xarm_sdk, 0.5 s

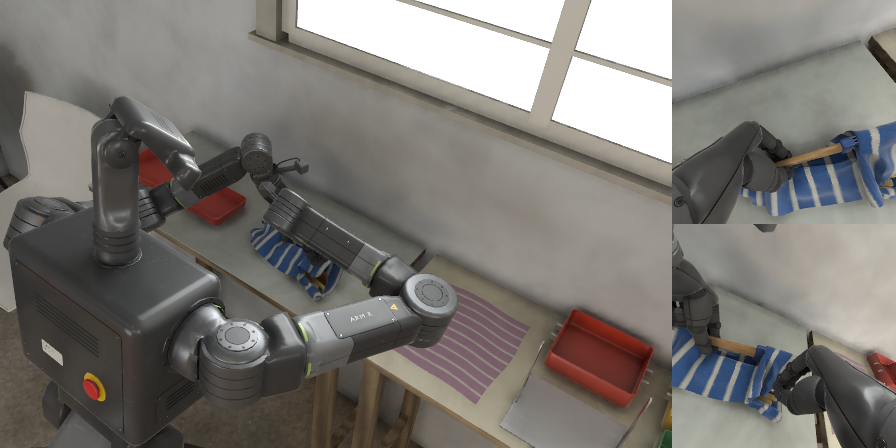R 467 -73 862, 0 10 -100, 95 -30 -3, 0, tips 15 43 124, 23 50 125, 7 50 125, -10 41 60, -21 39 55. L 531 58 815, -40 -35 -85, -89 -9 45, 0, tips 14 -40 124, 24 -49 125, 6 -53 125, -10 -43 56, -22 -42 51. Base. Camera -319 -608 1757, 65 41 -64, 58 -81 7
right.set_servo_cartesian([467.3, -73.4, 862.1, -178.5, -5.4, 72.4])
right.set_gripper_position(0)
right.move_thumb(15.2, 43.0, 123.6)
right.move_index(23.4, 49.7, 124.9)
right.move_middle(6.7, 49.5, 124.9)
right.move_ring(-9.7, 40.5, 59.8)
right.move_little(-20.7, 39.2, 54.6)
left.set_servo_cartesian([530.7, 58.2, 814.8, 151.9, -16.0, -76.1])
left.set_gripper_position(0)
left.move_thumb(14.3, -40.1, 124.2)
left.move_index(23.7, -49.3, 125.2)
left.move_middle(6.2, -52.8, 124.8)
left.move_ring(-10.0, -42.6, 56.1)
left.move_little(-22.1, -41.6, 51.0)
base.move(0.0, 0.0, 0.0)

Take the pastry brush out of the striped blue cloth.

right.set_servo_cartesian([467.2, -73.4, 862.2, -178.5, -5.4, 72.4])
right.move_thumb(16.8, 54.6, 118.9)
right.move_index(21.6, 44.2, 122.3)
right.move_middle(6.0, 43.3, 121.7)
right.move_ring(-9.7, 41.5, 57.0)
right.move_little(-20.8, 40.4, 51.9)
left.set_servo_cartesian([530.9, 58.5, 814.8, 151.9, -16.0, -76.1])
left.move_thumb(16.1, -47.5, 122.0)
left.move_index(22.2, -44.5, 123.4)
left.move_middle(5.8, -49.6, 122.9)
left.move_ring(-9.9, -43.2, 56.3)
left.move_little(-21.6, -41.9, 51.5)
base.move(0.0, -0.1, 0.0)
